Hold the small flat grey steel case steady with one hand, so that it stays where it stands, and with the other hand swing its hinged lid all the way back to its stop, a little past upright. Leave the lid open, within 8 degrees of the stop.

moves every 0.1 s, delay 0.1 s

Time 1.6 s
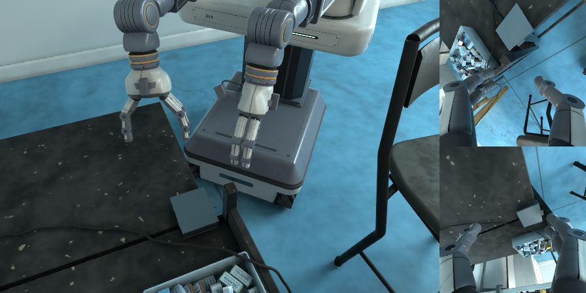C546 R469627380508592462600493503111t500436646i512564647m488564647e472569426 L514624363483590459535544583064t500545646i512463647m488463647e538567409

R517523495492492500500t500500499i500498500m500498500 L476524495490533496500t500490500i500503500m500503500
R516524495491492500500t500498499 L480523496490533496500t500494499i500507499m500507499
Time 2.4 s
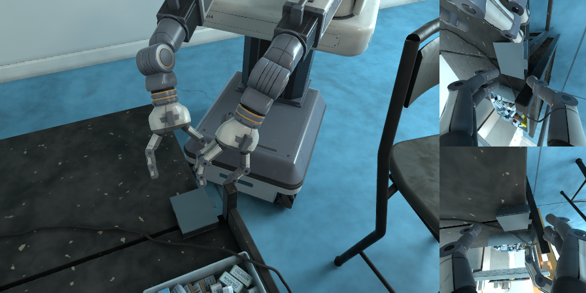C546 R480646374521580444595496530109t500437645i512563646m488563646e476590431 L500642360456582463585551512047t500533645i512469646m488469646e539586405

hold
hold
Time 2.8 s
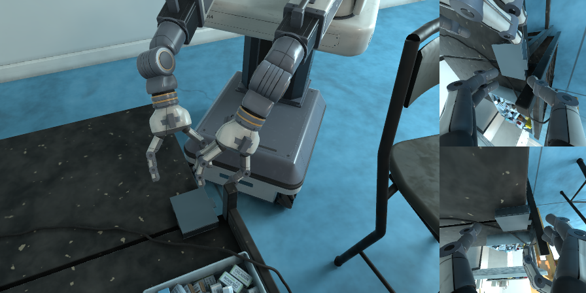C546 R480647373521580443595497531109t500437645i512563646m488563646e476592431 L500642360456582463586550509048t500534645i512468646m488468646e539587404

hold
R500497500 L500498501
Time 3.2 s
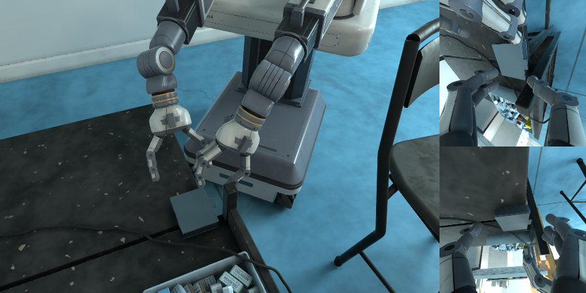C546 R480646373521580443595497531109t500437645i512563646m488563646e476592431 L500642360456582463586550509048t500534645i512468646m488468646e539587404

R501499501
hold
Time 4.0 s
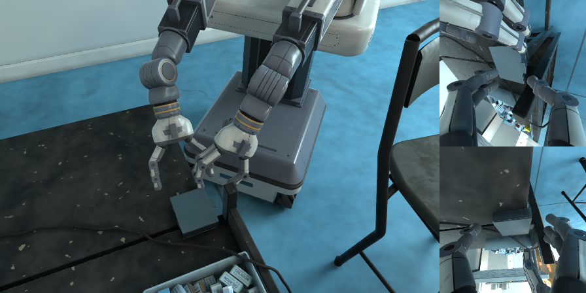C546 R482653370521580443595497530109t500437645i512563646m488563646e476596428 L499646360456582463586550510048t500534645i512468646m488468646e539589404

R506519487500499500500t500506500i500495500m500495500 L497514501
R504513491 L497514501
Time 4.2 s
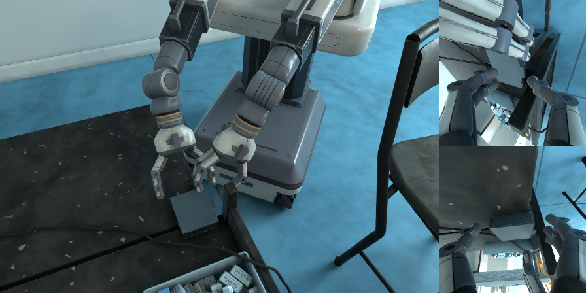C546 R483657367521580443595497531109t500437645i512563646m488563646e477600425 L499650361456582463586550510048t500534645i512468646m488468646e538592405

R503508495t500510500i500490500m500490500 L497513500
R502502498t500509500i500487500m500487500 L497510499
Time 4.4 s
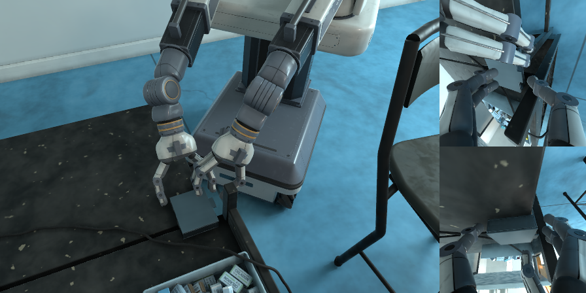C546 R484660365522580444595497531100t500441645i512559646m488559646e477603422 L498653361456582463586550510048t500534645i512468646m488468646e537595405

R501500499i500487500m500487500 L497506499
Rt500505500i500494500m500494500
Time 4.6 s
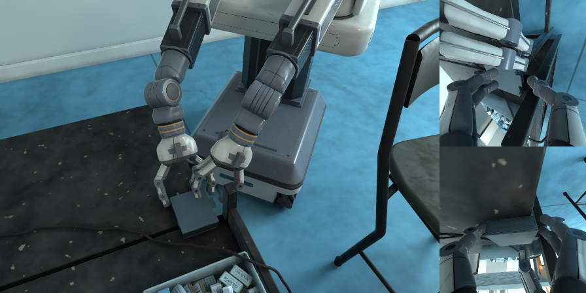C546 R484661365522580444595497531087t500447645i512551646m488551646e478604422 L497655360456582463586550510048t500534645i512468646m488468646e537597404

Rt500500501i500494500m500499500
Rt500501501m500494500
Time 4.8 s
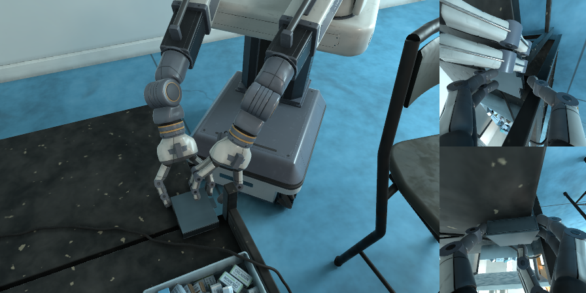C546 R484661365521580444595497531083t500448645i512547646m488548646e478604422 L497656360456582463586550510048t500534645i512468646m488468646e536598404

Rt500513501i500487500m500485500
Rt500526498i500480498m500477498 L500499500
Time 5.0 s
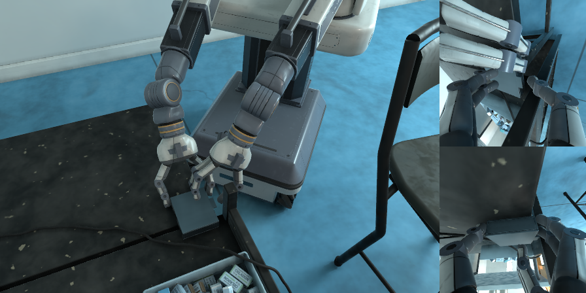C546 R484661365521580444595497531082t500447646i512546646m488547646e478604422 L497656360456582463586550510048t500534645i512468646m488468646e536597404

Rt500529497i500480498m500478498 L496502498
Rt500533495i500476496m500474496 L493504497
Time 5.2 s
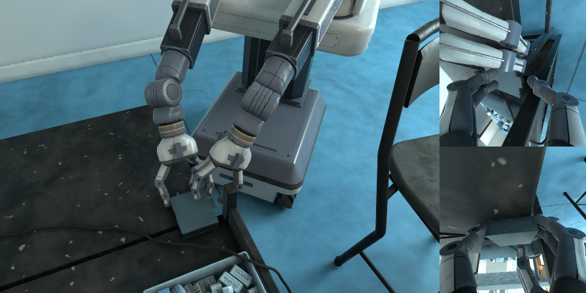C546 R484661364521580444595497531079t500448646i512544647m488545647e478604422 L497656360456582463586550510048t500534645i512468646m488468646e536598404

Ri500475496m500473496 L494500497
L497494499
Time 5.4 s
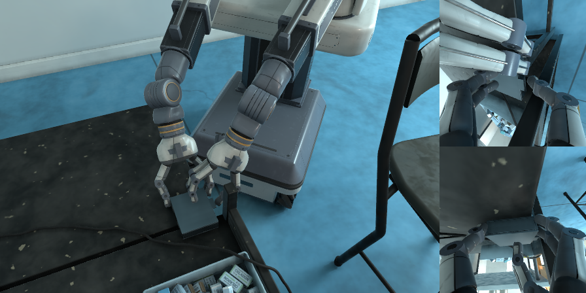C546 R484661364521580444595497531078t500449646i512544646m488545646e478604422 L495657359456582463586550510048t500534645i512468646m488468646e535599403

Rt500530496 L498488500
Ri500476497m500474497 L497484499
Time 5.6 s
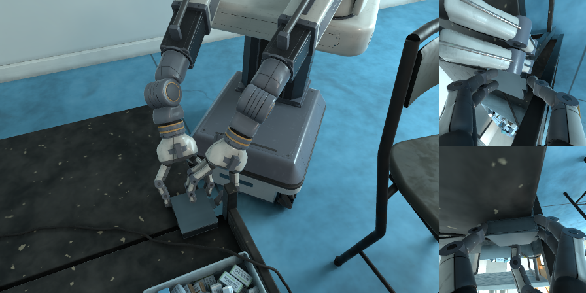C546 R484661364521580444595497531078t500449646i512544646m488545646e478604422 L495655359456582463586550510048t500534645i512468646m488468646e534598402

L494480497501500500500
Rt500529496i500477497m500475497 L490478496502500501500
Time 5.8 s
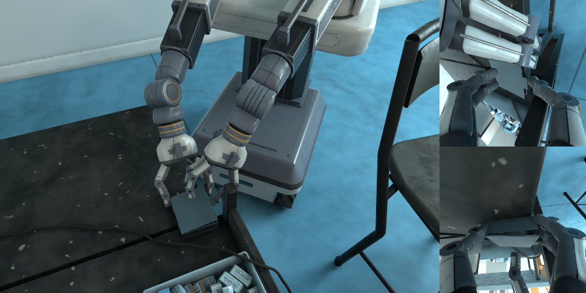C546 R484661364521580444595497531078t500449646i512543646m488545647e478604422 L494652359457582463586550510049t500535645i512468646m488468646e534596402

L486477494504500502500t500499500
Rt500528497i500478497m500476497 L484477492505500502500t500498500
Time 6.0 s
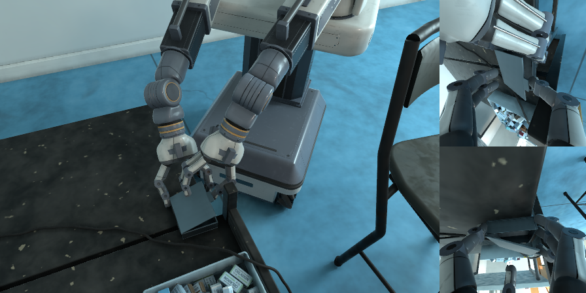C546 R484661364521580444595497531079t500449646i512543646m488545647e478604422 L491647358456582464585551511049t500535645i512468646m488468646e532592401

L483477490506500502500
Rt500527497i500479497m500477497 L481477490506500502500
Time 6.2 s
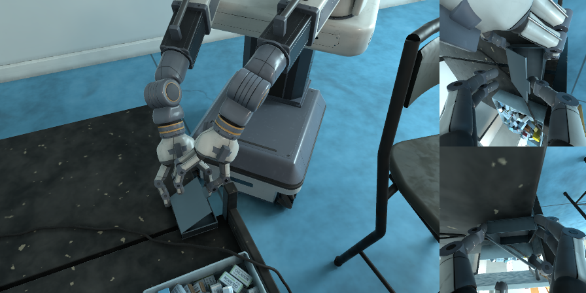C546 R484661364522580444595496531079t500449645i512543646m488545647e478604422 L488643356455583468585551513049t500534645i512468646m488468646e530588398

L479479489507500502500
L477483489506500502500
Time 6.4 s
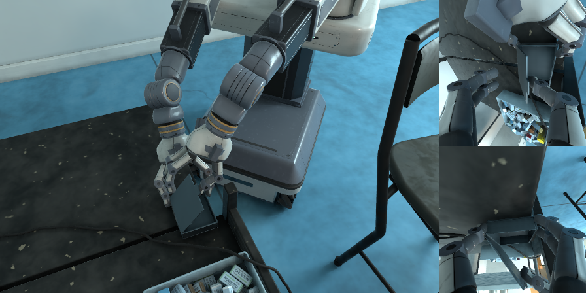C546 R484661364522580444595496531079t500449645i512543646m488545647e478604422 L483638354454584472584552516048t500533645i512468646m488468646e527584393

L477488489t500501500
L478492490501500501500
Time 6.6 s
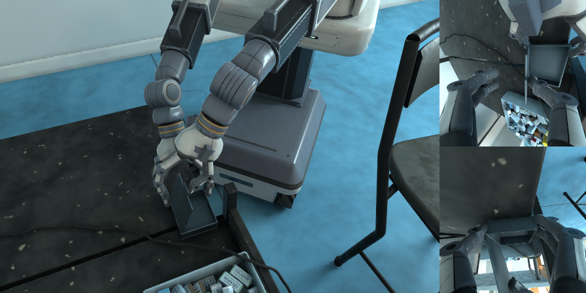C546 R484661364522580444595496531079t500448645i512543646m488545647e478604422 L478635352453585475584552518048t500533645i512468646m488468646e522581389

L481496492
L484498494
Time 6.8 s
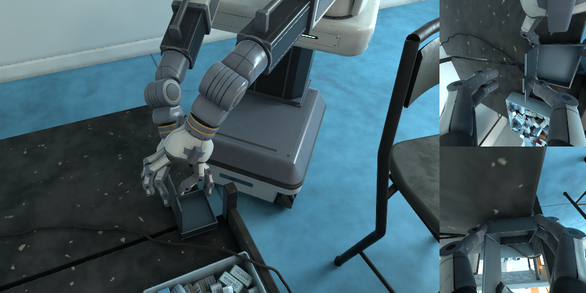C546 R484661364522580444595496531079t500448645i512543646m488545647e478604422 L474634350453585476583552519049t500534645i512468646m488468646e518580386

L488500495
L492500496
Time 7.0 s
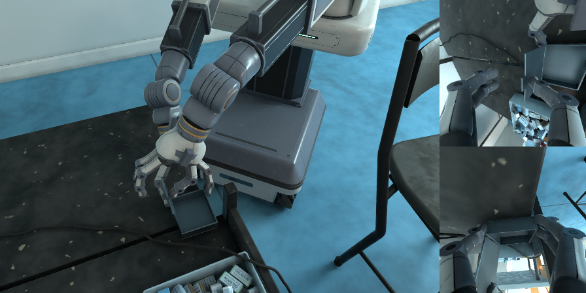C546 R484661364522580444595496531079t500449645i512543646m488545647e478604422 L471634348453585476583552519049t500534645i512468646m488468646e515580384

hold
L499499500
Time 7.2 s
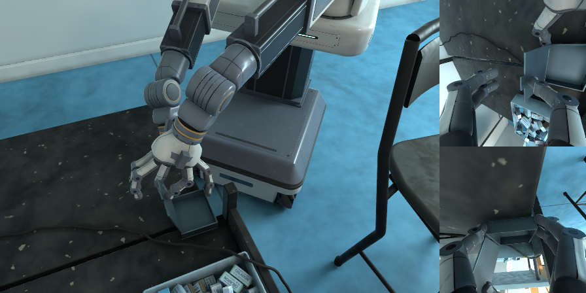C546 R484661364522580444595496531079t500449645i512543646m488545647e478604422 L469635348453585476583552519049t500534645i512468646m488468646e513580383

hold
hold
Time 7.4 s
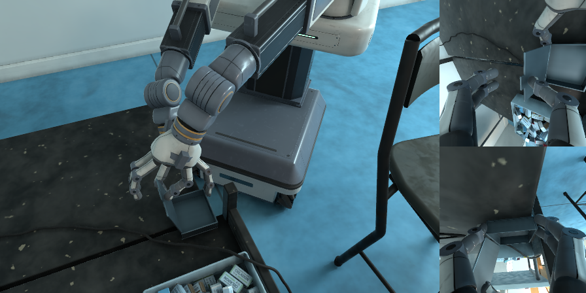C546 R484661364522580444595496531079t500449645i512543646m488545647e478604422 L469635348453585476583552519049t500534645i512468646m488468646e513580383

L500498501
L498498500
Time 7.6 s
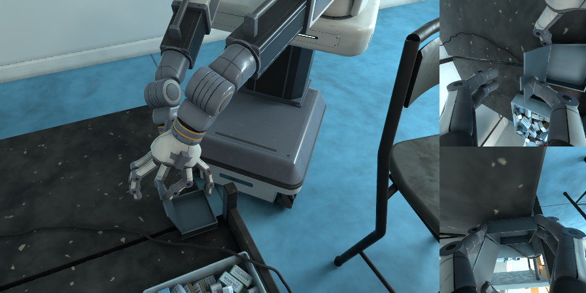C546 R484661364522580444595496531079t500449645i512543646m488545647e478604422 L469635348452585476583552519049t500534645i512468646m488468646e513580383

L496499499
L496500499
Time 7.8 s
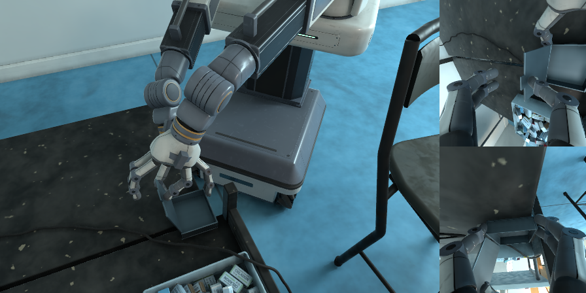C546 R484661364522580444595496531079t500449645i512543646m488545647e478604422 L468635347452585476583552519049t500534645i512468646m488468646e513580383

L496500499
L496500499
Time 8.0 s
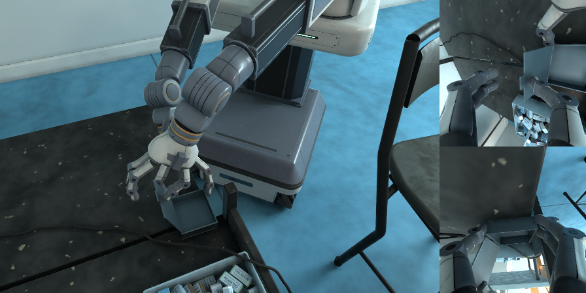C546 R484661364522580444595496531079t500449645i512543646m488545647e478604422 L468635347452585476583552519049t500534645i512468646m488468646e512580382

L496500499t500499500
L501498501
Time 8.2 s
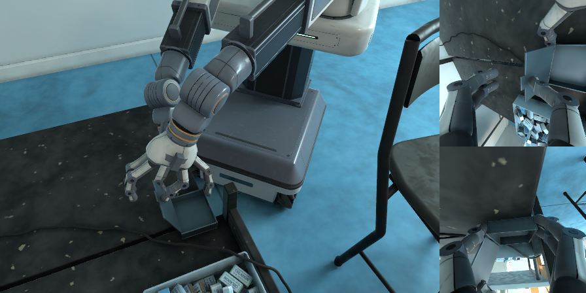C546 R484661364522580444595496531078t500448645i512543646m488545647e478604422 L467635347453585476583552519050t500535645i512468646m488468646e511581382

Rt500526498i500481498m500479498
hold
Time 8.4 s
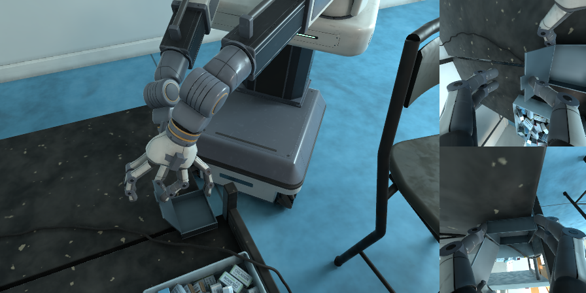C546 R484661364522580444595496531079t500448645i512543646m488545647e478604421 L467635347453585476583552519049t500534645i512468646m488468646e511580382

L500499500
hold
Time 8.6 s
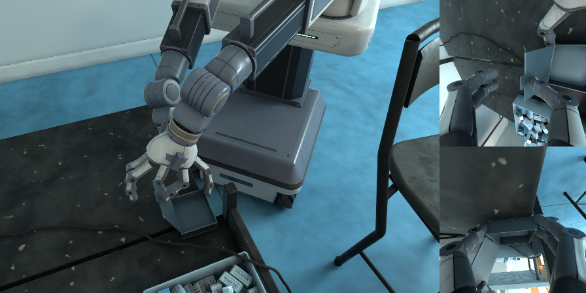C546 R484661364522580444595496531079t500448645i512543646m488545647e478604422 L467635347453585476583552519049t500534645i512468646m488468646e511580382

hold
Rt500517499i500487499m500486499 L504497502t500498500
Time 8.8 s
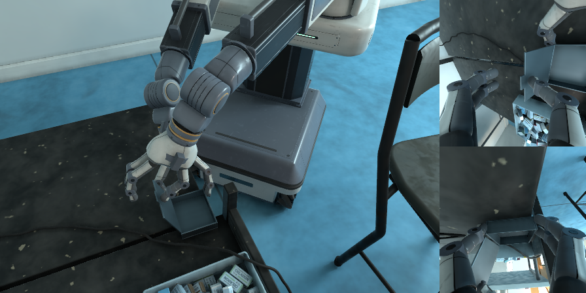C546 R484661364522580444595496531079t500448645i512543646m488545647e478604422 L467635347453585476583552519049t500534645i512468646m488468646e511580382

Rt500504500i500497500m500497500 L508494503
Rt500499500i500501500m500501500 L513489505t500499500
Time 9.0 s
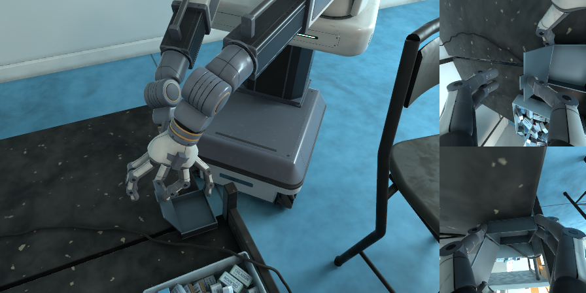C546 R484661364522580444595496531079t500448645i512543646m488545647e478604422 L468634347453585476583552519048t500533645i512468646m488468646e512580382

Rt500498500i500502500m500503500 L516484507t500505500i500495500m500495500
R499497502t500497500i500503500m500503500 L518478507t500509500i500491500m500491500
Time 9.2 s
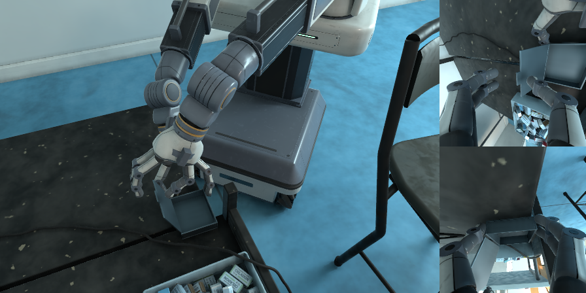C546 R484661364522580444595496531082t500446645i512544646m488546647e478604422 L471632348452585476583552518048t500533645i512468646m488468646e514579383

R498495505t500496500i500507500m500506500 L518472507t500504500i500496500m500496500
R495488512t500488500i500516500m500514500 L516468506t500510500i500490500m500490500
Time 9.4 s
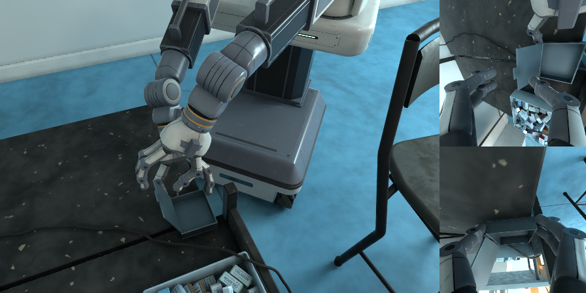C546 R484661365522580444595496531085t500445645i512546646m488548647e478604422 L475627350452584476583552519058t500538645i512463646m488463646e517575385

R492481520t500490500i500518500m500516500 L514467506t500504500i500496500m500496500
R489474527 L511471504t500512500i500488500m500488500
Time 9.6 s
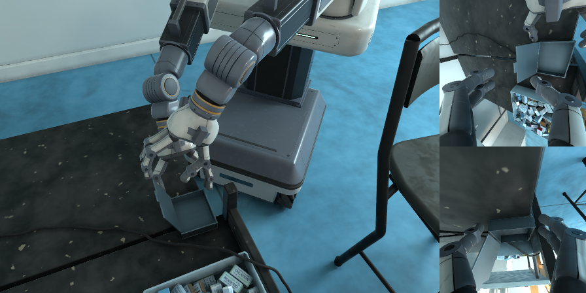C546 R482658368521580444595497531100t500439645i512555647m488556647e477602424 L478621351452584476583552518065t500541646i512460646m488460646e521570387

R488471530 L508476503t500516500i500484500m500484500
R490474526i500502500 L505483502
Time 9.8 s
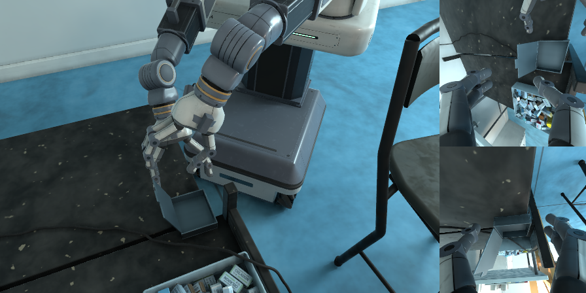C546 R480652374521580443595497531112t500435645i512563647m488564647e476598429 L480615352452585476583552518075t500547646i512455646m488455646e523565388

R493480519 L503489502
R496489510 Li500496500m500496500
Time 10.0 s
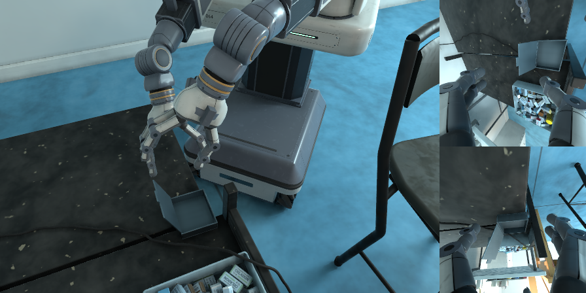C546 R478647379521580443595497531113t500435645i512565647m488564647e474593435 L481612352452585476583552519095t500557646i512444646m488444646e524562388

R499496504
hold
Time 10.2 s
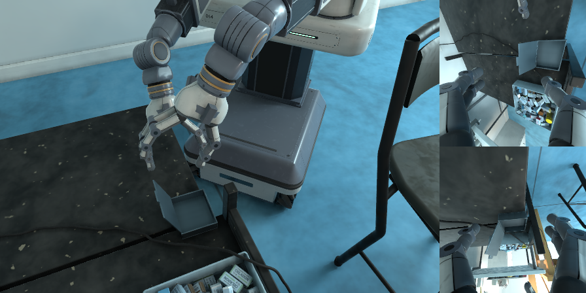C546 R477646381521580444595497531113t500434645i512565647m488564647e474591438 L481611352452585476583552519099t500558646i512442646m488442646e524561388

hold
hold
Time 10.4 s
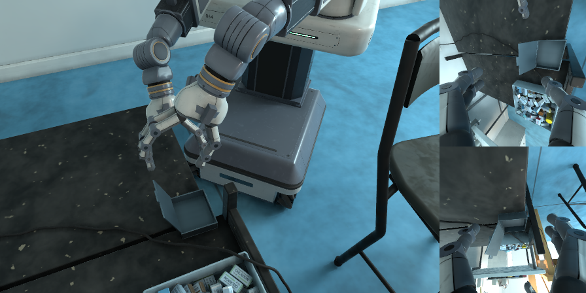C546 R478646381521580444595497531113t500434645i512565647m488564647e474591438 L481612352452585476583552519100t500559646i512442647m488442647e524561388

hold
hold
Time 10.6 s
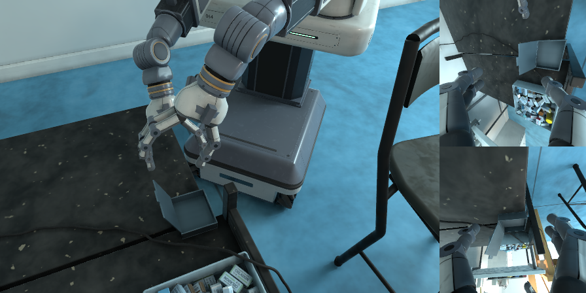C546 R478646381521580444595497531113t500434645i512565647m488564647e474591438 L481612352452585476583552519100t500559646i512442647m488442647e524561388

hold
hold
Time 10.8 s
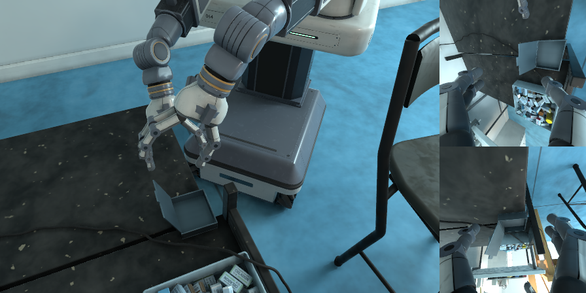C546 R478646381521580444595497531113t500434645i512565647m488564647e474591438 L481612352452585476583552519100t500559646i512442647m488442647e524561388

hold
hold
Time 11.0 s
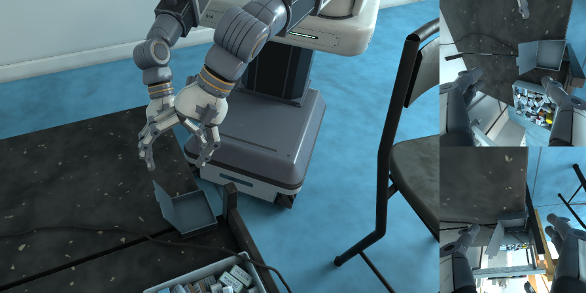C546 R478646381521580444595497531113t500434645i512565647m488564647e474591438 L481612352452585476583552519100t500559646i512442647m488442647e524561388

hold
hold
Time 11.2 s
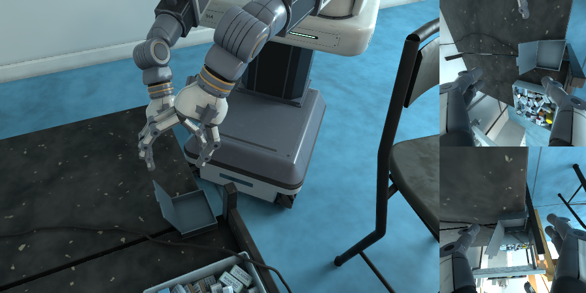C546 R478646381521580444595497531113t500434645i512565647m488564647e474591438 L481612352452585476583552519100t500559646i512442647m488442647e524561388

hold
hold
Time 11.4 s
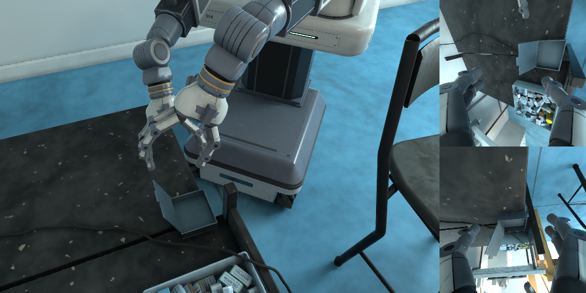C546 R478646381521580444595497531113t500434645i512565647m488564647e474591438 L481612352452585476583552519100t500559646i512442647m488442647e524561388

hold
hold
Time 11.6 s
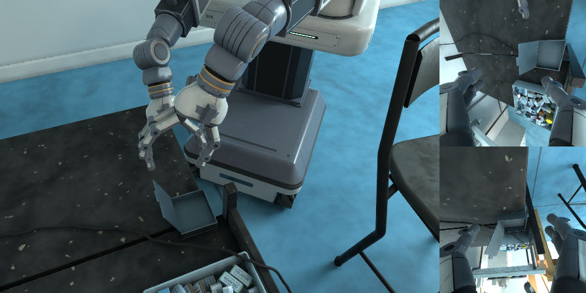C546 R478646381521580444595497531113t500434645i512565647m488564647e474591438 L481612352452585476583552519100t500559646i512442647m488442647e524561388

done
